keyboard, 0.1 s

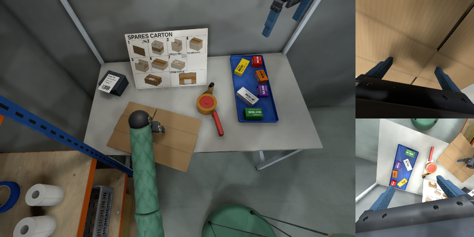R 284 344 467, 0 100 0, -85 0 -52, 110. L -181 818 341, 4 98 22, -99 1 12, 110. Base. Camera 845, -5 90 44, 100 6 0

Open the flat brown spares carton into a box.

L> d5 s4 q1
